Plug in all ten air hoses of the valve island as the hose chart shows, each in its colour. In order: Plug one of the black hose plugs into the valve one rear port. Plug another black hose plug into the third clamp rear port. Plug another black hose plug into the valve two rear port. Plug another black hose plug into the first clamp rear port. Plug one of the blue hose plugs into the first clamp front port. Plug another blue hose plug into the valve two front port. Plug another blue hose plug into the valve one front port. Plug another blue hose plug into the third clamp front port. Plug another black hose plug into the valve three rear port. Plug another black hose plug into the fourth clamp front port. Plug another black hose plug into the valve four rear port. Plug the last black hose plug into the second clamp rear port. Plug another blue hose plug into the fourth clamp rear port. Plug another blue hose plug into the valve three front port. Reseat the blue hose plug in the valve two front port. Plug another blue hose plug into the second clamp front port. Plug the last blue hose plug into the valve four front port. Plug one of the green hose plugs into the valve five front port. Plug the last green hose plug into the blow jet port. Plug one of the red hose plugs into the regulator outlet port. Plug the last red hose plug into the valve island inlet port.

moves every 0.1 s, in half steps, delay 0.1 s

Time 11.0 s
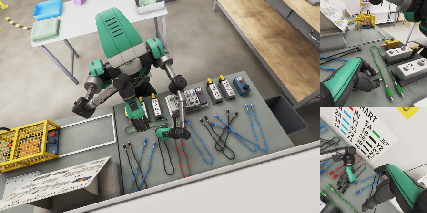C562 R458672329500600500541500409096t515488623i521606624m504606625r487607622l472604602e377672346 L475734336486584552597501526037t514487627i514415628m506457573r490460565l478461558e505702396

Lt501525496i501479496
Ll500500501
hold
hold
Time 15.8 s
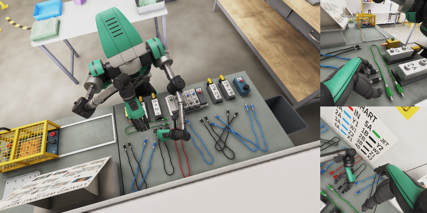C562 R458672329500600500541500409096t515488623i521606624m504606625r487607622l472604602e377672346 L475737336484582555596500527033t515486624i515420625m507457574r490460566l479461560e502702395

Lt500490500i500512500
Lt500492500i500511500
Lt500492500i500504500
Lt500497500i500504500
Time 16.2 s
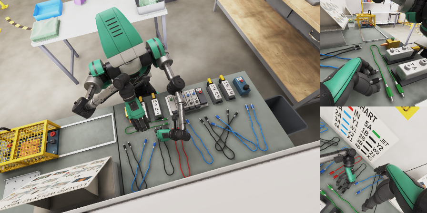C562 R458672329500600500541500409096t515488623i521606624m504606625r487607622l472604602e377672346 L475737336484582555596500527015t515475624i515433625m507457574r490460566l479461560e502702395

Lt500496500
Lt500498499i500504499l500500499
Lt500491498i501510498m500500498r500499498l500500498
Lt500498500i500501500m499500500r500499500l500500499
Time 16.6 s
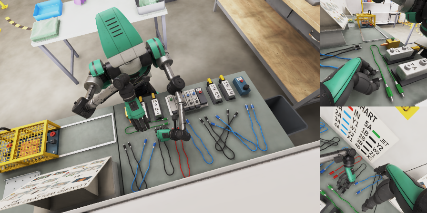C562 R458672329500600500541500409096t515488623i521606624m504606625r487607622l472604602e377672346 L475737336484582555596500527009t515470624i515437624m507457574r490460566l478461559e502702395

Lt501494499i501505499m500500499r500500499l501500499
Lt500504501i499495501m500500501r500500501l501500501
Lm500500501
Ll500500501
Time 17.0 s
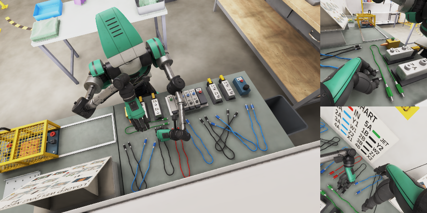C562 R458672329500600500541500409096t515488623i521606624m504606625r487607622l472604602e377672346 L475737336484582555596500527008t515469624i515437625m506457574r490460566l479461559e502702395

L501502502
L501504502
L500506500
L500508500
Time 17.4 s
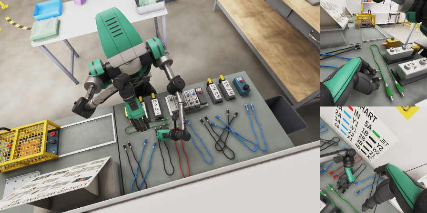C562 R458672329500600500541500409096t515488623i521606624m504606625r487607622l472604602e377672346 L475738336484582555596500527011t515471624i515436625m506457574r490459566l479461560e502703395

L500508500
L500508500
L500506500
L500508500
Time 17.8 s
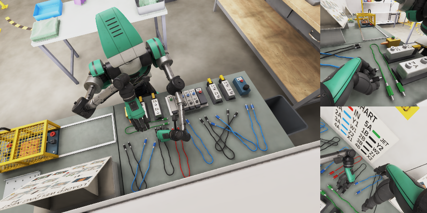C562 R458672329500600500541500409096t515488623i521606624m504606625r487607622l472604602e377672346 L475740336484582555596500527011t515471624i515436625m506457574r490459566l479461560e501703395

L500508500
L498508501
L498506501499500498500
L500504500
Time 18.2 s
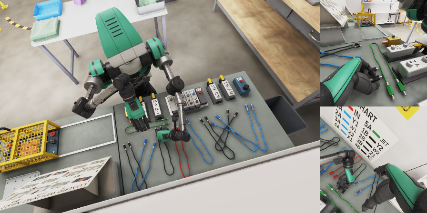C562 R458672329500600500541500409096t515488623i521606624m504606625r487607622l472604602e377672346 L475741336485582555596500527011t516471624i515436625m506457574r490459566l479461560e501704395

hold
L500498500t499500500
hold
hold
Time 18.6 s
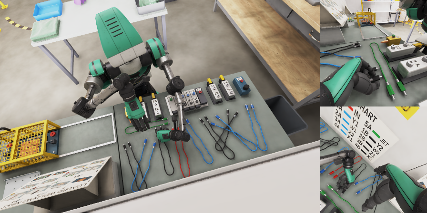C562 R458672329500600500541500409096t515488623i521606624m504606625r487607622l472604602e377672346 L475741336485582555596500527011t515471624i515436625m506457574r490459566l479461560e501704395

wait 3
Lt500497500i500502500
Lt500495500i500504500
hold
Lt500496500i501504500
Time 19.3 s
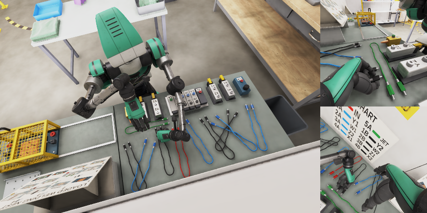C562 R458672329500600500541500409096t515488623i521606624m504606625r487607622l472604602e377672346 L475741336485582555596500527006t515468624i515438625m506457574r490459566l479461560e501704395

Lt500496500i501504500
Lt499500500i500501500
Lt500496499i500504499m500500498r500500498l500500499
Lt500497499i500503499m500500497r500500497l500500498
Lt500495499i500505499m500500497l500500497
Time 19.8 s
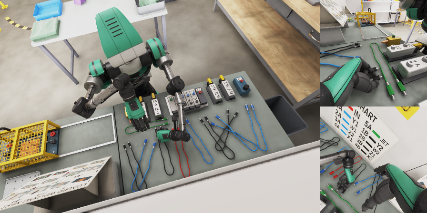C562 R458672329500600500541500409096t515488623i521606624m504606625r487607622l472604602e377672346 L475741336485582555596500527003t515466624i516440625m506456573r490459564l479461559e501704395

Lm500500497r500500497
Lt500495499m500500497l501499498
Lm500500497r500499498
Ll500499498
hold
Lt500495498m500500499r499500499
Li501505498
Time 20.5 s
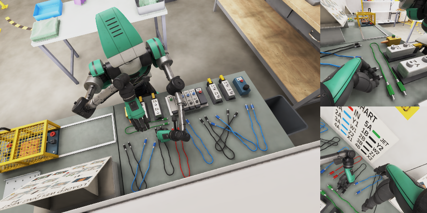C562 R458672329500600500541500409096t515488623i521606624m504606625r487607622l472604602e377672346 L475741336485582555596500527003t515466624i516441626m506456568r490459561l479460555e501704395

Lm500500499
Lr500500499
Lt501494499m500500499l500500499
hold
L501496502m500500499r500499499
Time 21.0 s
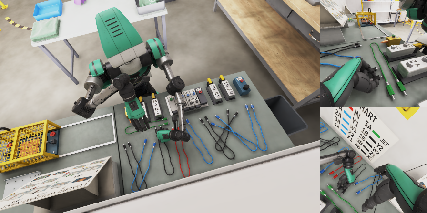C562 R458672329500600500541500409096t515488623i521606624m504606625r487607622l472604602e377672346 L475741336485582555596500527003t516466624i516441625m506456567r490459560l478460554e501704395

L501494502
L498494501t500494498m500500499
L498494501i501504499r500500499l501499499
L500494500
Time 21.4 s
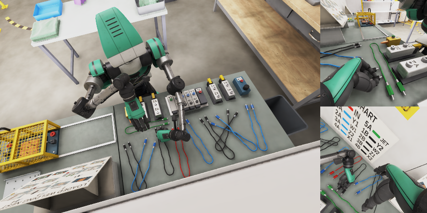C562 R458672329500600500541500409096t515488623i521606624m504606625r487607622l472604602e377672346 L475740336485582555596500527000t516462623i516443624m506456566r490458559l478460553e502704395

L500492500i500504499m500500499
hold
hold
Lt500498500
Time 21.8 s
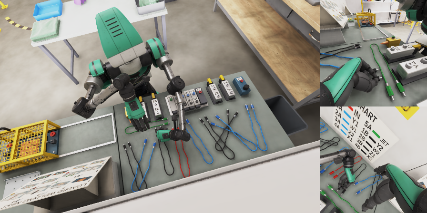C562 R458672329500600500541500409096t515488623i521606624m504606625r487607622l472604602e377672346 L475739336485582555596500527000t516461623i517446624m506456565r490458558l479459553e502703395

L501500502t500499500i500501500
Lt500501500i500499500m500500501l500500501
Lt499500500m500500502r500500501
Li500499500
L500500500503500501500t499503501i499497501m500500502r500500502l501501502
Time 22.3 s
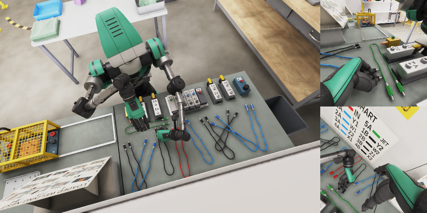C562 R458672329500600500541500409096t515488623i521606624m504606625r487607622l472604602e377672346 L475739336485582555596500527000t516461623i517445624m506456567r490458559l479459553e502703395

L500502500t500508501i499493501m500500505r500501505l501502503
Lt500511501i499490501m500500505r500500504l500501502
Li499491501m500500505r500500503l500500502
Li499495501m500500503r500500502l500500502
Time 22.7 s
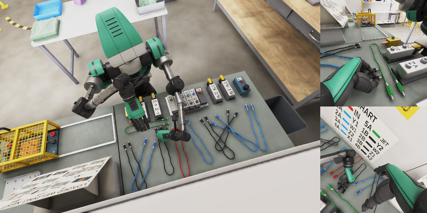C562 R458672329500600500541500409096t515488623i521606624m504606625r487607622l472604602e377672346 L475740336485581556596500527007t515469624i516438625m507456572r490459563l479461556e501703394

hold
Ll500500502
Lr500501501l500500502
hold
Lr500501501
hold
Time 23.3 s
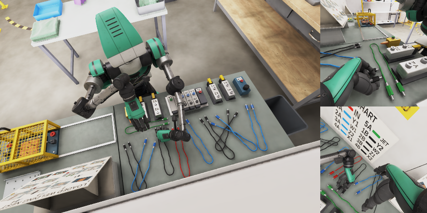C562 R458672329500600500541500409096t515488623i521606624m504606625r487607622l472604602e377672346 L475740336485581556596500527012t515472624i515434626m507456574r490460566l479461560e501703394

L498500501
L498502501498500501500
L498506501
L498506501
L498506501499500498500
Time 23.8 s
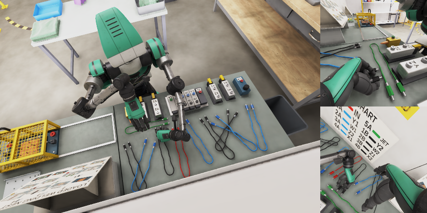C562 R458672329500600500541500409096t515488623i521606624m504606625r487607622l472604602e377672346 L475741336484582556596501527012t515472624i515434626m507456574r490460566l479461560e501704395

hold
hold
L500500500
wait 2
Lt500498501i501505500
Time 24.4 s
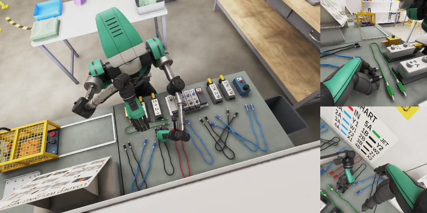C562 R458672329500600500541500409096t515488623i521606624m504606625r487607622l472604602e377672346 L475741336485582555596500527012t515472624i515434626m507456574r490460566l479461560e502704395

Lt500496500i501506500
Lt500495500i501506500
Lt499494500i500506500
Li500506500
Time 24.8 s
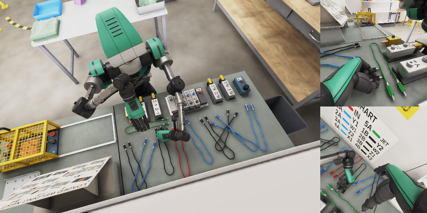C562 R458672329500600500541500409096t515488623i521606624m504606625r487607622l472604602e377672346 L475741336485582555596500527005t516468625i516440626m507456574r490460566l479461560e502704395

Lt499499499i500503499
Lt501487495i503514494m500500499r500500498l500500499
Lt502482493i503518492m500500497r500500497l500500497
Li503516493
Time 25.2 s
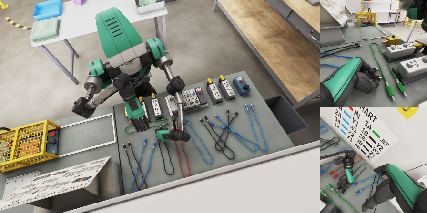C562 R458672329500600500541500409096t515488623i521606624m504606625r487607622l472604602e377672346 L475741336485582555596500527002t515466624i516444625m507456573r490460564l479461559e502704395

Li502515494m500500497r500500497
Lm500500497r500500497l501499498
Lt501487496m500500497l501499498
Lt501486495i502513494m500500497r500499498l500499498
Lt501485494i503515494m500500497r500499498l500500498
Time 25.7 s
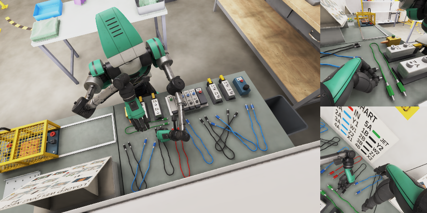C562 R458672329500600500541500409096t515488623i521606624m504606625r487607622l472604602e377672346 L475741336485582555596500527000t516462623i517447624m507456568r490460561l479460555e502704395

Lt501483494i503516493l500500498
L504502499t501483493i503517492r500499498
L507500500t502482493i502519491m500500499l500499499
L512500499t502481492i501521490
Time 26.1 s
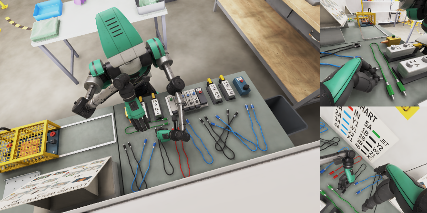C562 R458672329500600500541500409096t515488623i521606624m504606625r487607622l472604602e377672346 L475741336485582555596500527000t515460623i519447624m507456566r490459558l479459553e501704395

L514502500t503480491i502522489m500499499r499499499l500499499
L516502499
L516502499500500500500t504478490i505524487m500499499r500499499
L513502498
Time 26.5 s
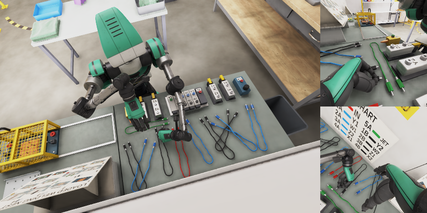C562 R458672329500600500541500409096t515488623i521606624m504606625r487607622l472604602e377672346 L478741335484582555596500527000t515460622i517447625m507455565r490458557l478458552e500702394

L509502499t504477489i505526486m500500498r500499499l500500499
L507502500
hold
L504502499
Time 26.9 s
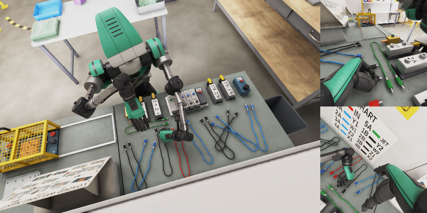C562 R458672329500600500541500409096t515488623i521606624m504606625r487607622l472604602e377672346 L479741335484582555596501527000t515460622i517447625m507455563r490457557l478458551e499701394

hold
hold
hold
L501500502
L500494500
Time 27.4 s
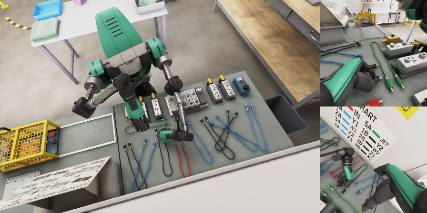C562 R458672329500600500541500409096t515488623i521606624m504606625r487607622l472604602e377672346 L480741335484582555596500527000t515460622i517447625m507455563r490457557l478458551e499701393

L500490500
L500484500t505479491i505523488r500500499
L501484502t504487496i503516493m500500499l500499499
L500484500t503492498i502511496
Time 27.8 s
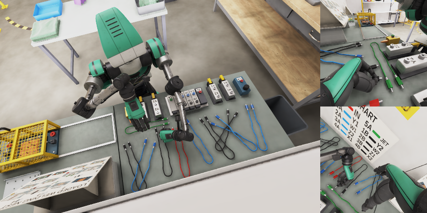C562 R458672329500600500541500409096t515488623i521606624m504606625r487607622l472604602e377672346 L480739335485582555596500527000t516460622i517447625m507455563r490457556l478458551e499700393

L498486501
L498488501l501500500
Lt502488496i501512495
hold
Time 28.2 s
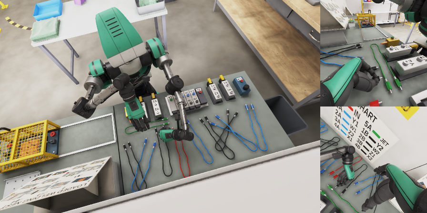C562 R458672329500600500541500409096t515488623i521606624m504606625r487607622l472604602e377672346 L480737335485582555596500527000t516462624i517448625m507455562r490457556l478458550e500700394

hold
L504490502493502500500
L507478507486504500500
L514468513476506500500e574512536
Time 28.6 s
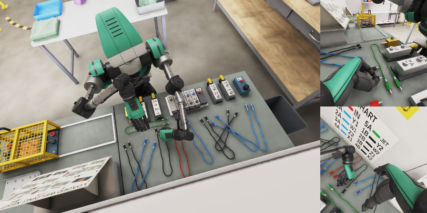C562 R458672329500600500541500409096t515488623i521606624m504606625r487607622l472604602e377672346 L480735335485584553597501526000t516461624i517448625m507455562r490457556l478458551e504701396

L516462516471508501500
L518460519470508502500t503487495i502513495e570500541
L518464519468508503500t503488496i502512496
L521470517468508500500t502487496i502513495
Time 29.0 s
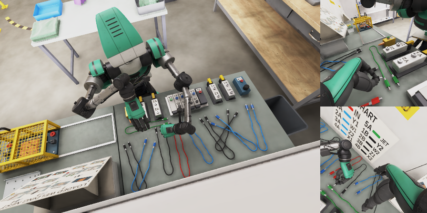C562 R458672329500600500541500409096t515488623i521606624m504606625r487607622l472604602e377672346 L483729338488593536598505520000t517461623i517448625m507455562r490457556l478458551e518702404

L523472516468508500500t501490496i502512495
L523476516468508500500
L523478516468508503500
L523480516468508503500
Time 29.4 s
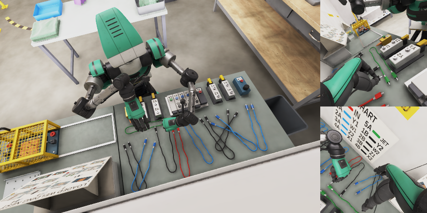C562 R458672329500600500541500409096t515488623i521606624m504606625r487607622l472604602e377672346 L488724340489598515599509513000t518461623i517448625m507455562r490457556l478458551e527703412

L526480516468508500500
L527480518468510500500
L527482518468510500500
L527484518468508500500e529504545
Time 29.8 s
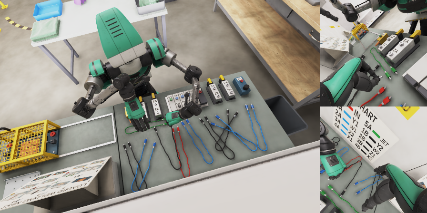C562 R458672329500600500541500409096t515488623i521606624m504606625r487607622l472604602e377672346 L493720342489599493599511504000t518461623i517448625m507455562r490457556l478458551e533705420

L529484517468508500500
L529486517468508500500
L529490517470510502500
L530492516470510502500
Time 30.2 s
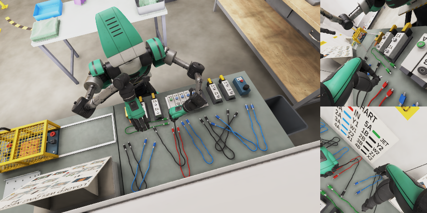C562 R458672329500600500541500409096t515488623i521606624m504606625r487607622l472604602e377672346 L499717345489595472599511496000t518461623i517448625m507455562r490457556l478458551e538707430

L530494516468508500500t499489497
L527496515471506501500
L524498513476506500500
L518500509483506500500
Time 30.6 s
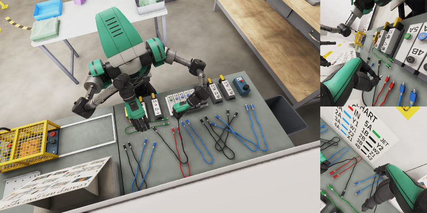C562 R458672329500600500541500409096t515488623i521606624m504606625r487607622l472604602e377672346 L504716347486587453599509489000t517461624i517448625m507455562r490457556l478458551e542710439

L513500505488504501500
L507500503
hold
hold
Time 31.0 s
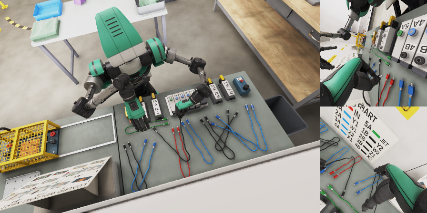C562 R458672329500600500541500409096t515488623i521606624m504606625r487607622l472604602e377672346 L507716348485584447599509486000t517460624i516447625m507455562r490457556l478458551e542710441

hold
L491498497506498498500
L482498491513494498500
L470500484523490498500
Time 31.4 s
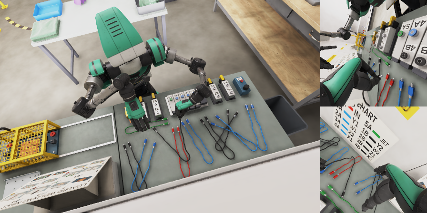C562 R458672329500600500541500409096t515488623i521606624m504606625r487607622l472604602e377672346 L505716347486586451599509488000t517460624i516447625m507455562r490457556l478458551e542710439

L463504482530488498500
L460508481533488499500t498490496i502513494
L462510480533486499500
L462516480533486499500
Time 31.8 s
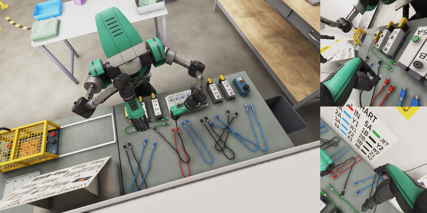C562 R458672329500600500541500409096t515488623i521606624m504606625r487607622l472604602e377672346 L498718344490595470600510498000t517460624i516447625m507455562r490457556l478458551e538707429

L460520481533486499500
L460524481533488499500
L462524480533488499500
L462526480533486499500
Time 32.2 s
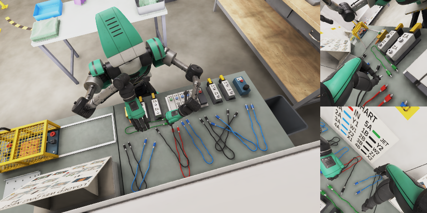C562 R458672329500600500541500409096t515488623i521606624m504606625r487607622l472604602e377672346 L490723341492599493599508509000t517460624i516447625m507455562r490457556l478458551e532706419

L462530480533486499500
L460536481532486497500
L460540481532488497500
L466542482529488499500
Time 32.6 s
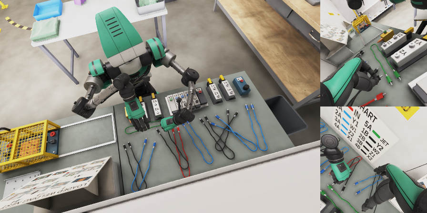C562 R458672329500600500541500409096t515488623i521606624m504606625r487607622l472604602e377672346 L483730338493599516598503520000t517460624i516447625m507455562r490457556l478458551e524706410

L471544486524490500500
L479538490517492500500
L487528495512496499500
L493514497
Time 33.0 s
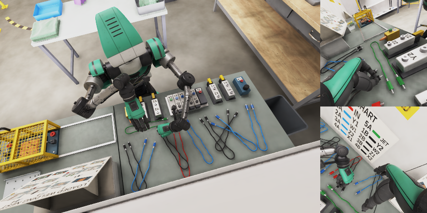C562 R458672329500600500541500409096t515488623i521606624m504606625r487607622l472604602e377672346 L478737336492595529597501526000t517460624i516447625m507455562r490457556l478458551e518707405

hold
Lt497490496
hold
hold
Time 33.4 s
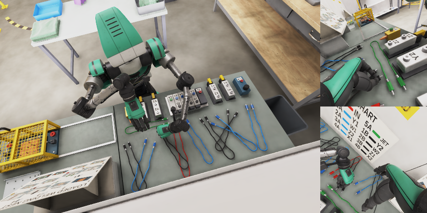C562 R458672329500600500541500409096t515488623i521606624m504606625r487607622l472604602e377672346 L478738336492595530597500526000t516460623i516447625m507455562r490457556l478458551e518708405

hold
L504498502500498500500
L507498503
L512500504500496500500
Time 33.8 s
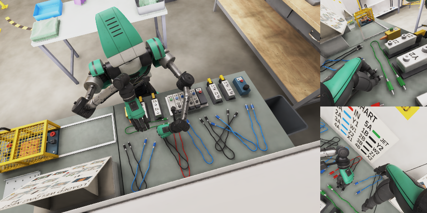C562 R458672329500600500541500409096t515488623i521606624m504606625r487607622l472604602e377672346 L478738336492595529596500527000t516460623i516447625m507455562r490457556l478458551e518708406

L512500504500494500500
L515500504500492500500
L515500504500490500500
L511504505500490500500
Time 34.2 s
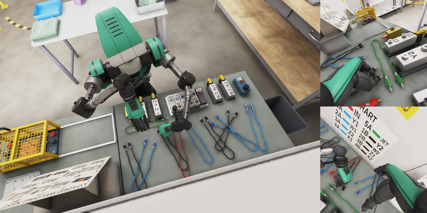C562 R458672329500600500541500409096t515488623i521606624m504606625r487607622l472604602e377672346 L481738337490595529595500532000t516460623i516447625m507455562r490457556l478458551e521708408

L507506503500492500500
L501506502
L500504500
hold
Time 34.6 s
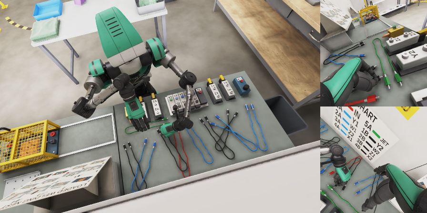C562 R458672329500600500541500409096t515488623i521606624m504606625r487607622l472604602e377672346 L482739337489595529594500535000t516460623i516447625m507455562r490457556l478458551e522710409

hold
hold
Lt499495498i501507497
Lt499500500i500499500
Lt500501500
